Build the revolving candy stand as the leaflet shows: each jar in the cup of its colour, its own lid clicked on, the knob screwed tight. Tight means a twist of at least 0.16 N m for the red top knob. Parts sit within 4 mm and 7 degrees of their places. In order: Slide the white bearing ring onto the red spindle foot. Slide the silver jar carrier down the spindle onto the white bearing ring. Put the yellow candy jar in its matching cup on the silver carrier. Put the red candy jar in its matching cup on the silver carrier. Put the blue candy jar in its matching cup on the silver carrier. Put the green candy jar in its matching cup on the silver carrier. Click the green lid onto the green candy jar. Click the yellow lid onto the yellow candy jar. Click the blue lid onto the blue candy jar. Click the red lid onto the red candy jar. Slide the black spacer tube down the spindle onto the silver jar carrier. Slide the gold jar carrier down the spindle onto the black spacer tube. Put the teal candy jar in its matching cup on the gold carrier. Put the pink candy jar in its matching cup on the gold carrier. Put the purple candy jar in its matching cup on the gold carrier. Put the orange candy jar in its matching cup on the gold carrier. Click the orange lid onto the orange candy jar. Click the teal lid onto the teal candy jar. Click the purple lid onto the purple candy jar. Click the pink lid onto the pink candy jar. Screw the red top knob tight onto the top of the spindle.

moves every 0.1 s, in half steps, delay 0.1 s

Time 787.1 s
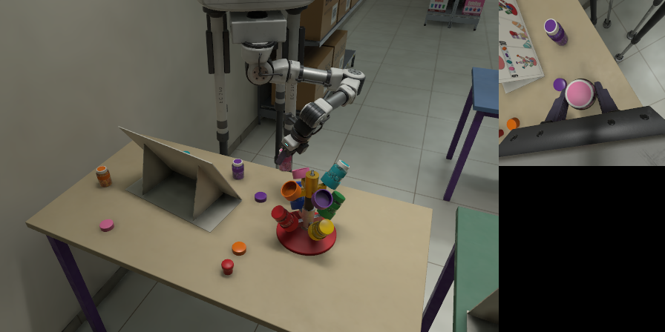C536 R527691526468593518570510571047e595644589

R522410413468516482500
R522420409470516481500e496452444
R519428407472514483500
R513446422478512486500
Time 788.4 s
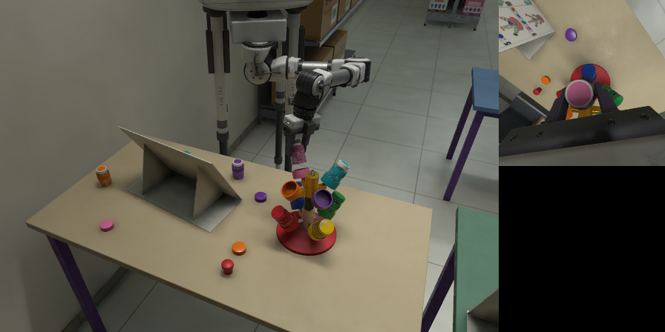C536 R533667497487599492583515554047e593629573

R500500498
R502504496
R503508494
R503510494
R503510494
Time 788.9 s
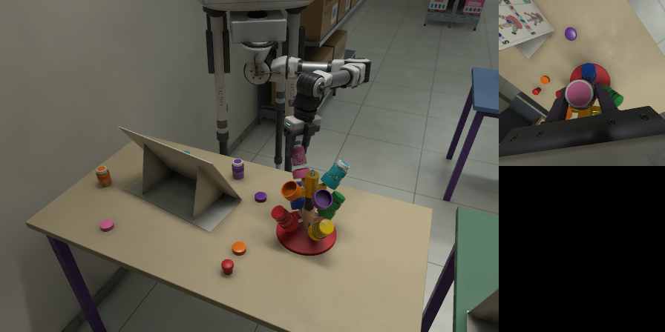C536 R533668496487599492583515554047e593630572

R501510494
R501508494
R501508494
R502508496
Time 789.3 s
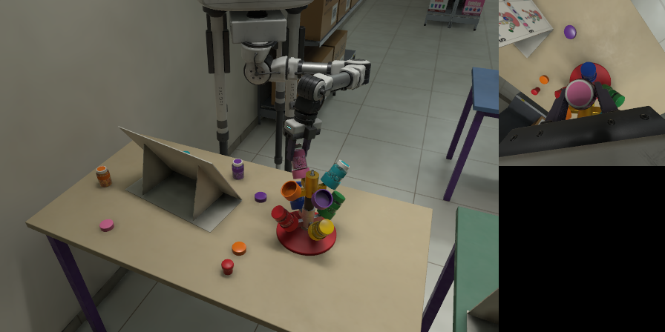C536 R534670495487599492583515554047e593631571

R502508496
R501508494
R501508492
R503508494
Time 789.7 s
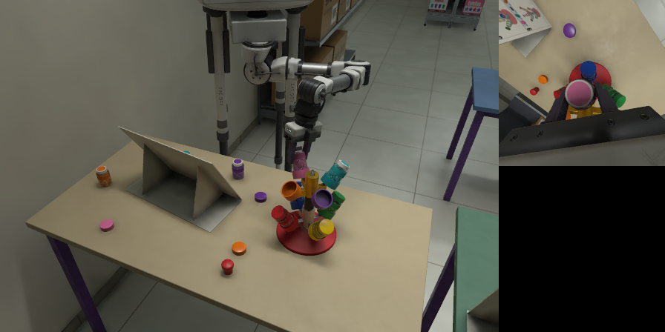C536 R534672494487599492583515554047e593632571

R503508494
R504508496
R501508494
R501508494
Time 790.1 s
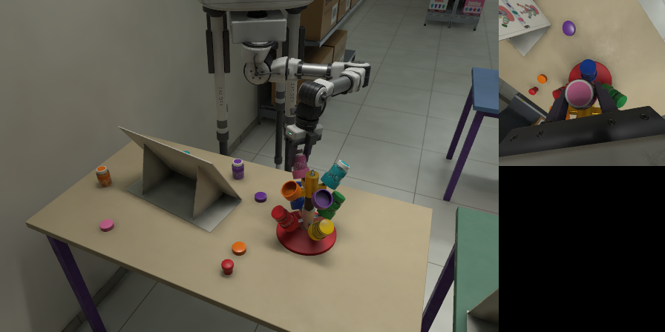C536 R535674493487599492583515554047e592632570

R502508496
R502504498
hold
hold
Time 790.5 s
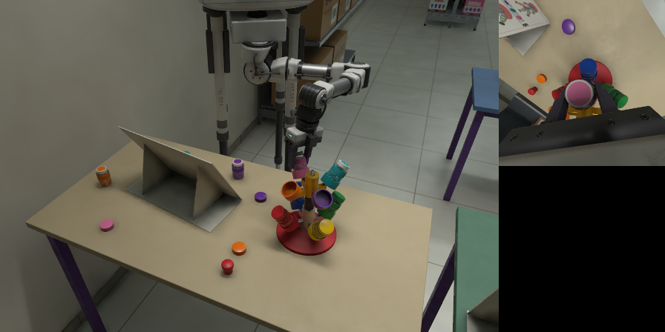C536 R535675492487599492583515553047e592633570

R502500500500500500515
hold
hold
hold
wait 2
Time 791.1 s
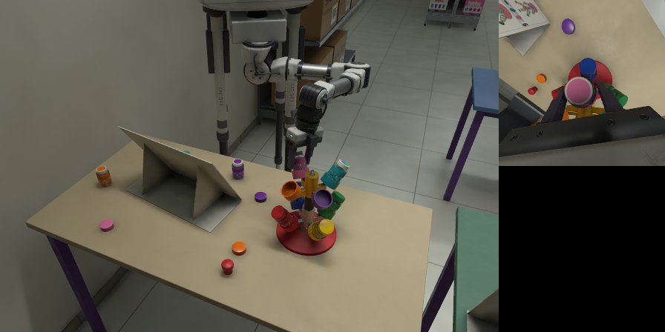C536 R535675492487599492583515553062e592633570

hold
R497486508
R492470519
R487452530
R484446534
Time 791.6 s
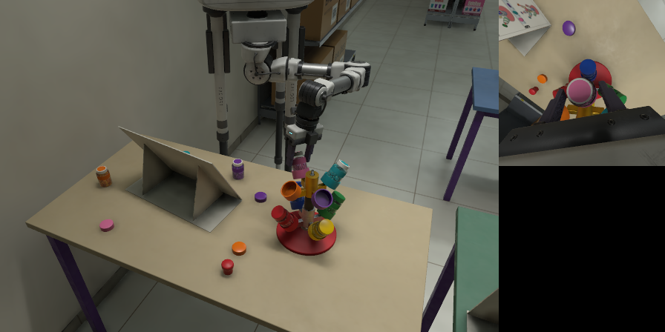C536 R534671494487599492583515553062e593630572

R480456539502506496500
R473476541503514494508
R456492553507528489500
R439502567508540485500e491484475
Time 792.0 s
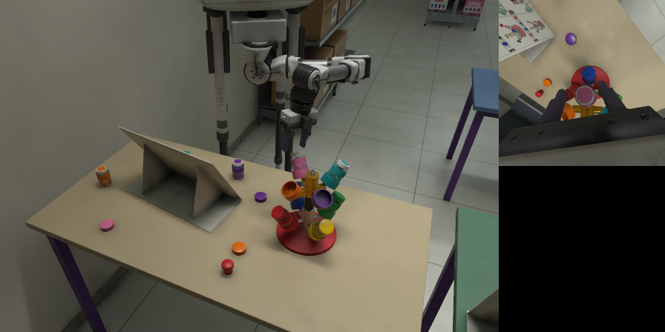C536 R530664501489599493586513550062e593626573

R432510574512546481500e484462464
R434516572514548480500e477440460
R435518568516548482500e472444449
R437520566518550484500e466466433
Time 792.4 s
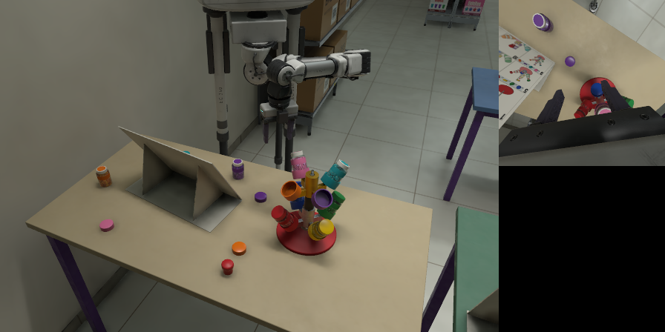C536 R516666517503600503598497518070e588616564

R441526561520550486500
R444534559522548485500
R446542553523548487500
R447548550525548489500
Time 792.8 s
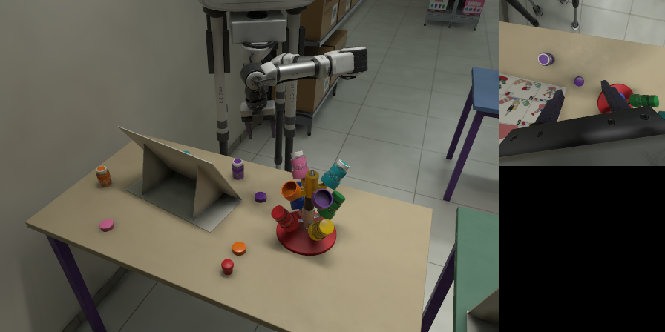C536 R506671528515598512598487487070e582613552

R449556548525546491500e431508409
R451560548527546491500e423494412
R453564546529546493500e415508413
R455568544530544495500e412538416
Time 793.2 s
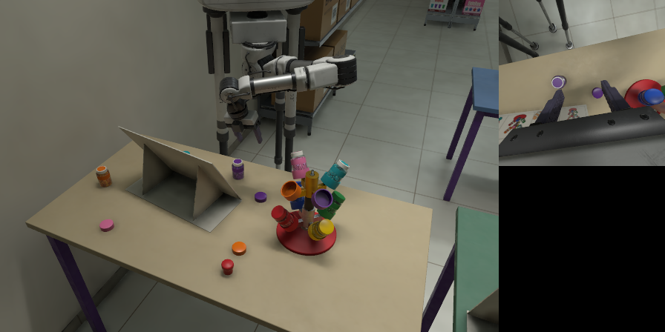C536 R495683540530593523585485449070e563614529

R456576539530542497500e419566423
R460580539530540497500
R473568529526532497500
R486546518518522498500
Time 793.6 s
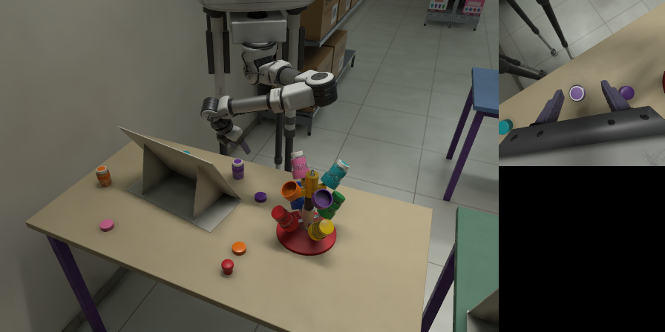C536 R486699548542585531565496424070e547627516

R495528507510510501500
R496516502504504502500
R498508500
hold
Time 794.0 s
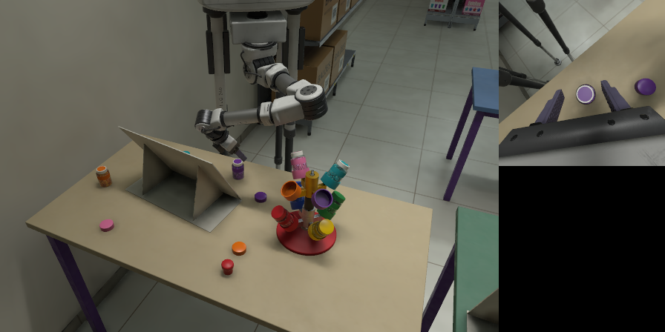C536 R485704549545583534559501420070e544631514

hold
R500500500
hold
hold
R502520498
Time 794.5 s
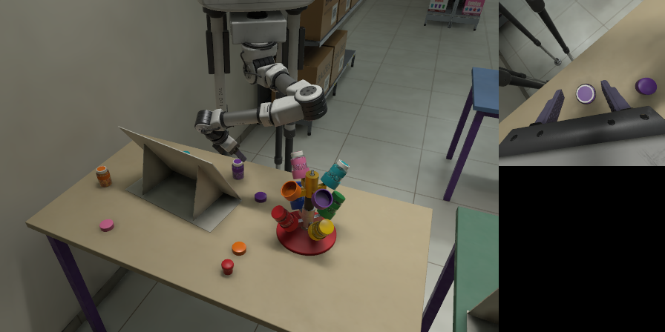C536 R485704549544583534560501420070e544631514

R502540498
R502560498
R500564500
R500556500
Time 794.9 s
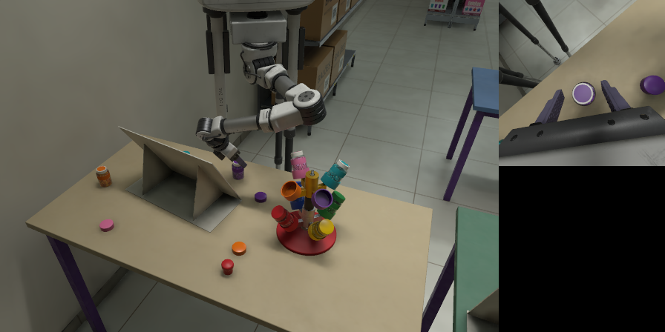C536 R485713549545583534560501420070e544635514

R500540500
R500524500
R500514500
hold
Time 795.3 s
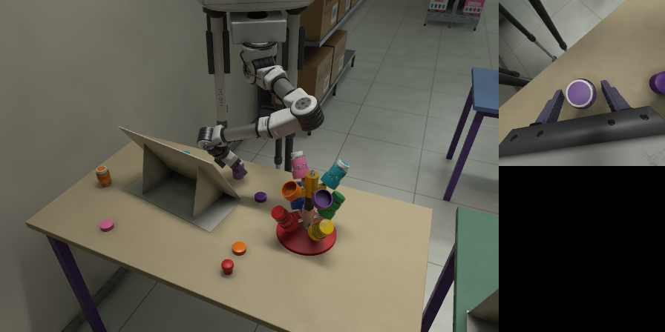C536 R485721549545583534560501420070e542640513

R500502500
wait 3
R500500500500500500460
R500500500500500500460
R500500500500500500460
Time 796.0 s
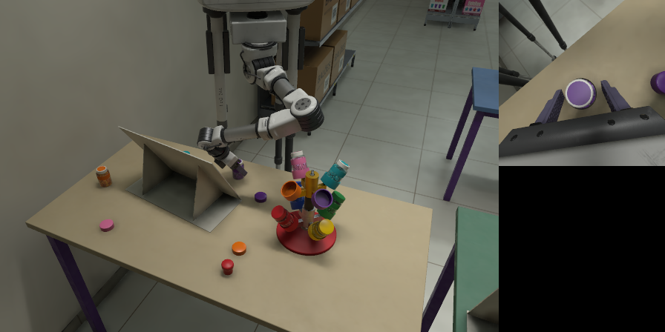C536 R485721549544583534560501420066e542640513

R500500500500500500460
R500500500500500500460
R500500500500500500490
R500490500500500500490
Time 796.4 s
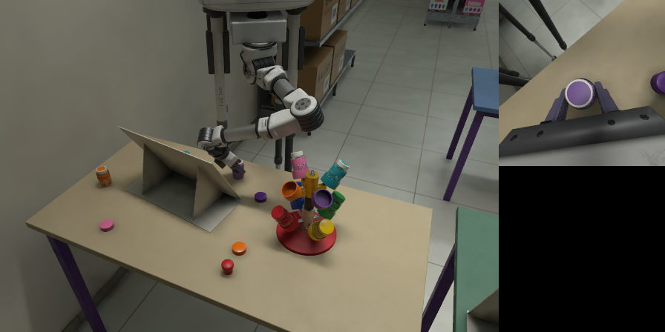C536 R485721549545583534560501420047e542640513

R498470500500500500490e502488502
R503454490500502502500e513476507
R513450474502508504500
R526448451505516509500
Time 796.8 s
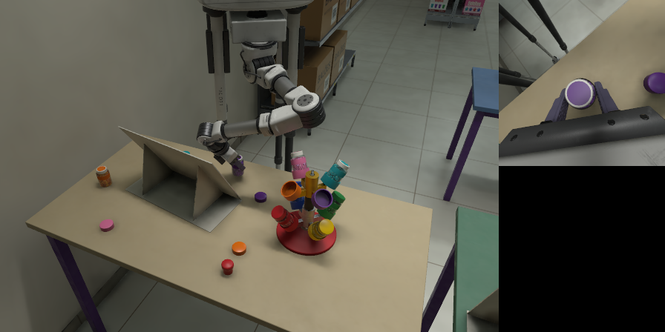C536 R486714547544583533558502418047e545636514

R538440427508524515500
R545432406508530517500e559428541
R548430396510534519500e553420544
R550428392510536521500e546434545
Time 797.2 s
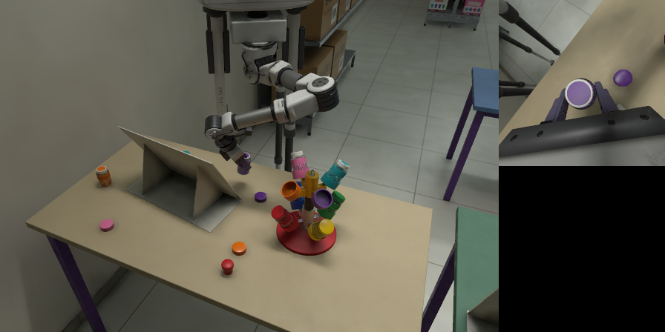C536 R493702532541586530543511410047e554627520

R548426392509538521500e543452543
R546422392509540521500e524438537
R542418394509544521500e512438531
R536416395507544521500e511458525
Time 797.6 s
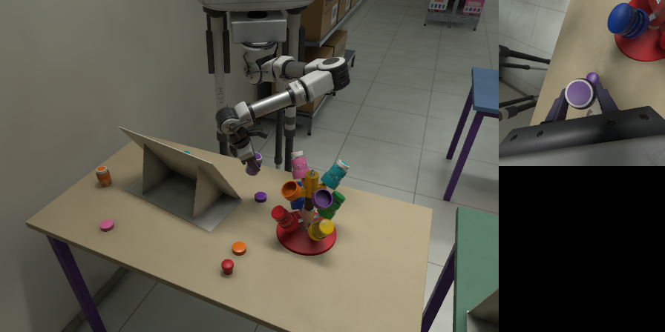C536 R503687510535590527515523404047e562614528

R536418395507544521500e508486513
R536420393506546519500
R536422395506546519500
R542426396504546518500
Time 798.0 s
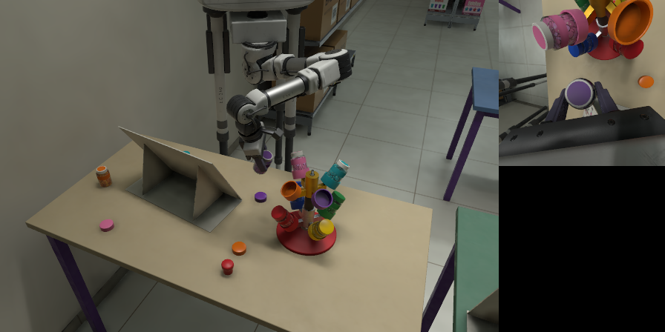C536 R510668486527594521477527407047e564608532

R554434395502546518500
R569450397502546518500e487484495
R579466400502544516500e485480496
R592484405500542514500
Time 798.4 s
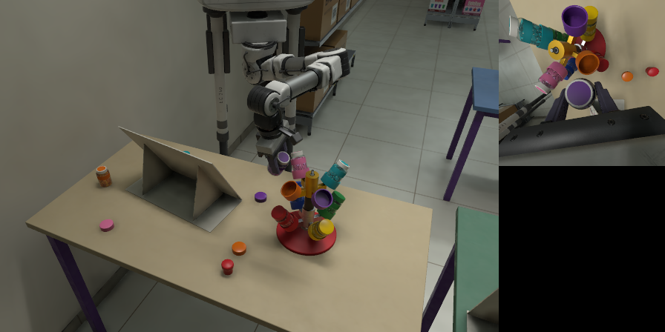C536 R523657465520597516446525420047e561606531

R602504412500542514500
R612524425499540512500
R611536437499538510500
R591538455497532508500
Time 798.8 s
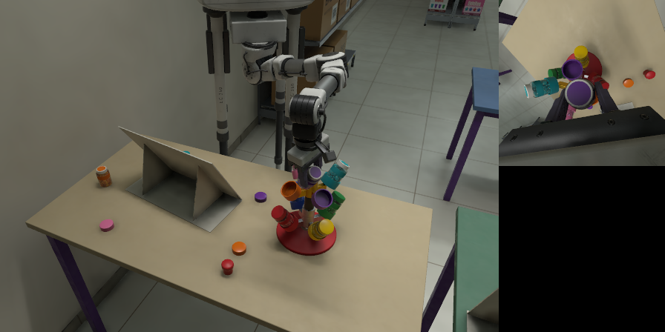C536 R545660449515598511424518438047e561611529

R558538477498524504500
R527530491498514502500
R514522496
R508512499
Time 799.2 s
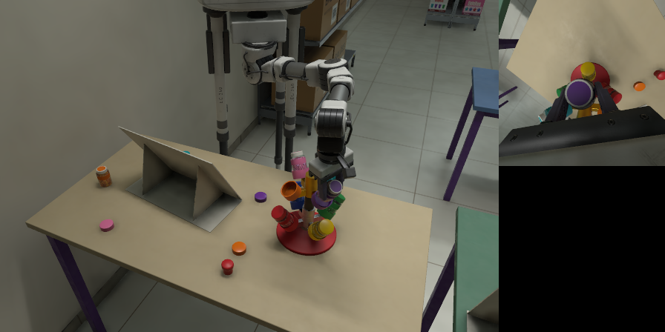C536 R553666445513599509417515447047e563615529

hold
hold
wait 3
R500502500
R498506504
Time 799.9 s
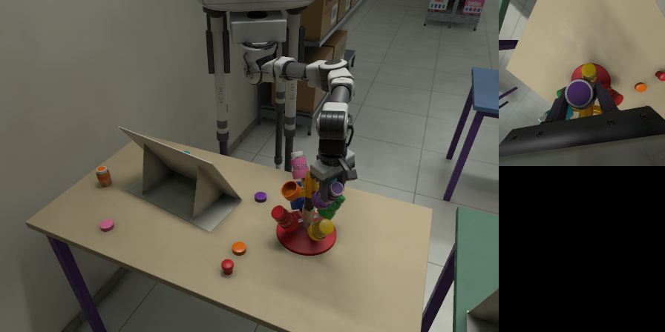C536 R553667446513599509417516447047e563616529

R499508506
R499510506
R497510506
R497510506
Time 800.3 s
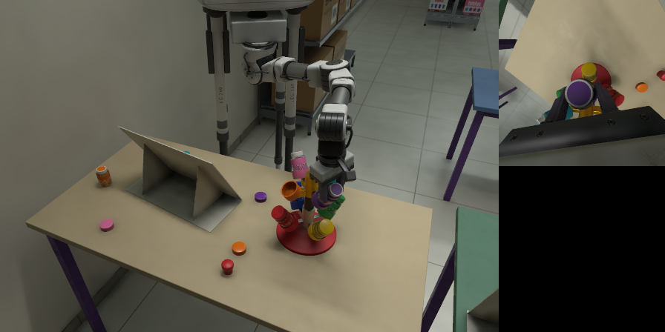C536 R553668447513599509417516447047e564616530

R497508506
R497508506
R497508506
R497508506
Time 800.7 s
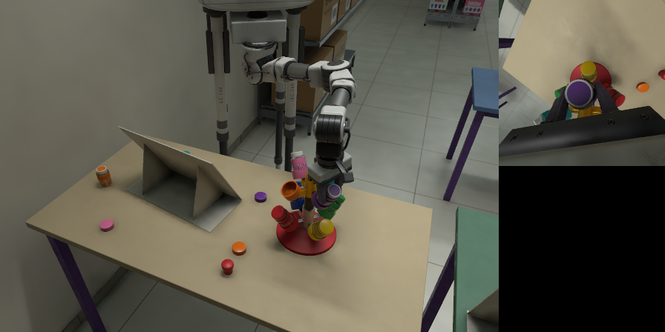C536 R552671448513599509417516447047e566617531

R499508506
R497510506
R496510504
R496510504
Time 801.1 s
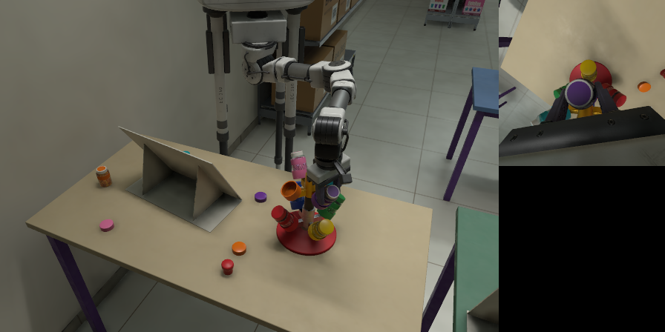C536 R552672449513599509417516447047e567618532

R497508506
R497508506
R497508506
R499508506
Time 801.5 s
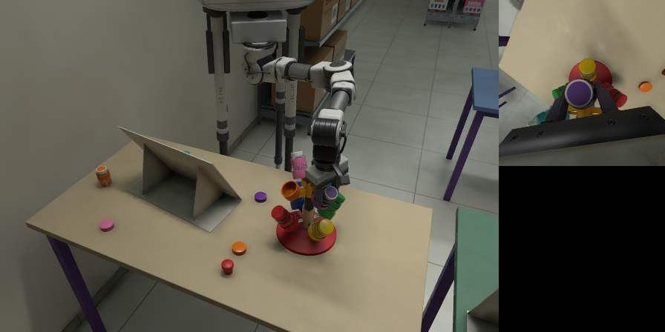C536 R551674450513599509417516447047e568618532

hold
hold
hold
R500502502500500500515
hold
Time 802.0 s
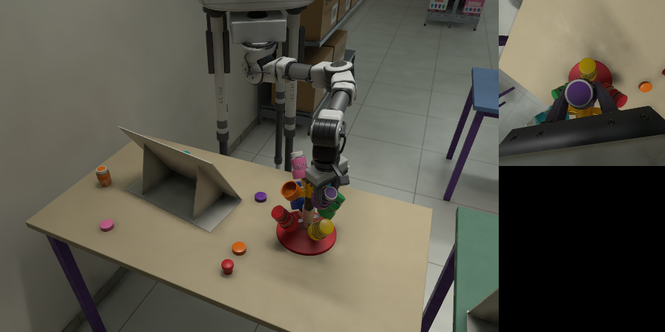C536 R551675451513599508417515446047e569619533

hold
hold
R498502500
hold
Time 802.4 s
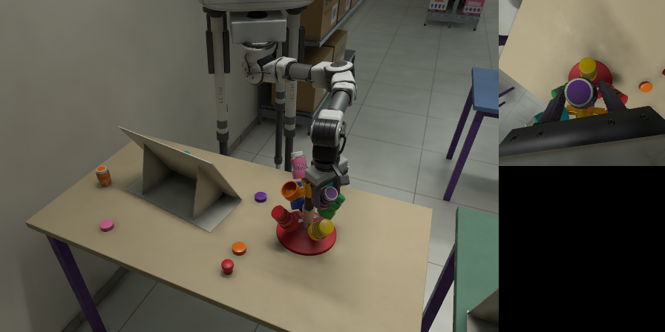C536 R551675451513599508417515446062e569619533

R502494496
R506476485
R511458475
R514446466
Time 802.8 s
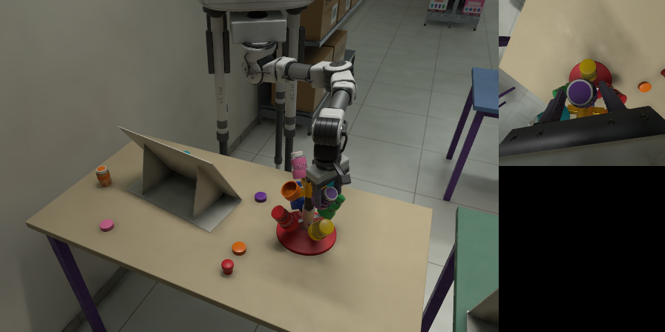C536 R552671448513599508417515446062e566617531

R508444469
R486444480
R455448497500502500508
R417450516496504500500
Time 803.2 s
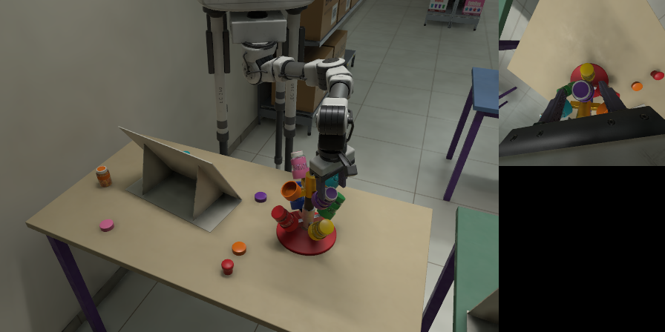C536 R551661444512599508417515447062e561614528

R389454531494506501500
R374458541492506501500
R368464544492506501500
R368472544490508501500
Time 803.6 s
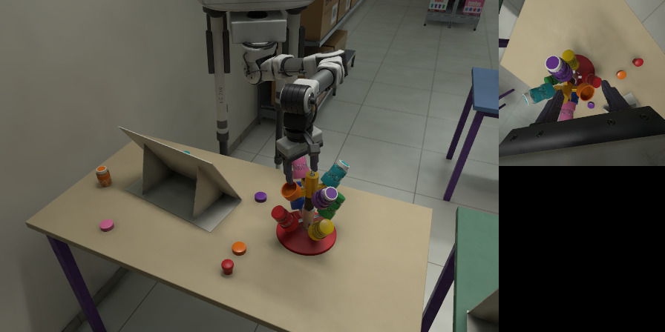C536 R529652451512599503415512449070e560608529

R366478544490508501500
R368482542490508501500
R367486538492508501500
R365490536492508503500
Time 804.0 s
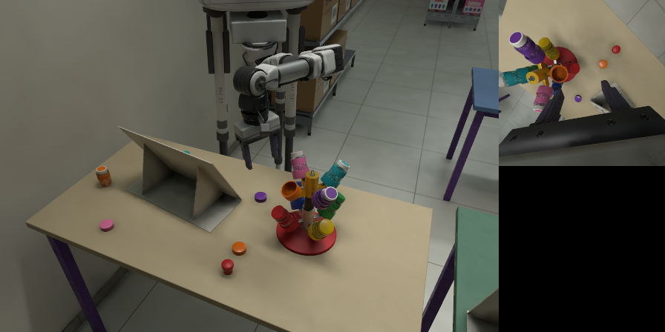C536 R502647460512599495412509453070e557603528

R363494534490508501500
R365498532488508501500
R365502530488510501500
R364506528490510501500
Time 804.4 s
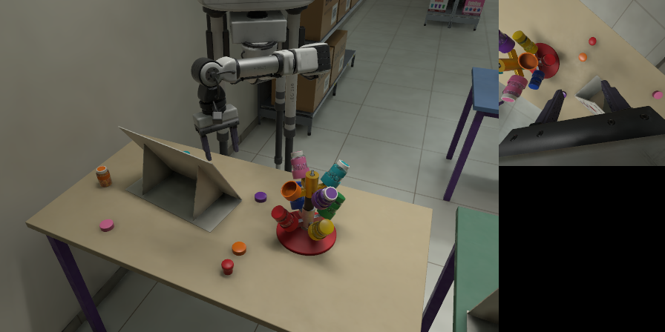C536 R471646467511598486409504459070e542599521

R362508528490510499500
R360512528490508499500
R360516528488508501500e401518465
R365520530488508501500e399532465
